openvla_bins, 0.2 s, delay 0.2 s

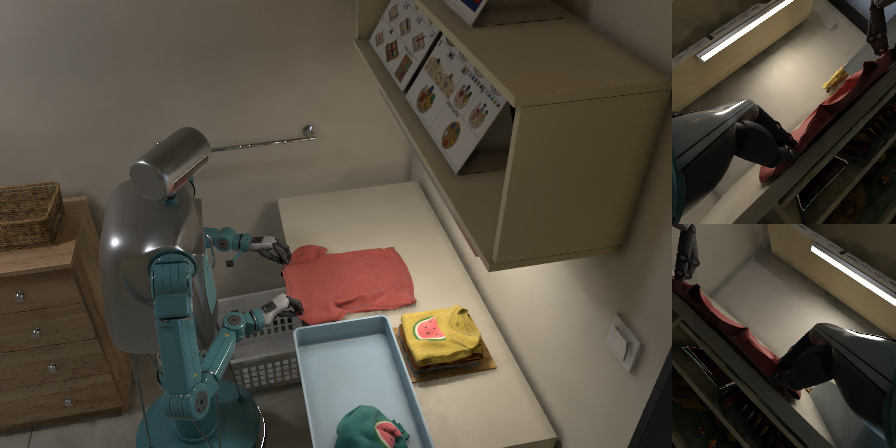R -120 269 1904, 64 32 70, 57 -80 -16, 0, tips 15 38 125, 20 50 125, 4 47 125. L -170 124 2102, 73 61 32, -67 53 53, 0, tips 16 -35 126, 24 -48 125, 4 -49 126. Base. Camera 1378, -3 -80 -60

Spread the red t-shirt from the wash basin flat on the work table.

127 128 128 128 128 128 0 128 127 129 128 128 128 128 128 128 128 128 128 128 128 128 0 128 128 128 128 128 128 128 128 128 128 128 128
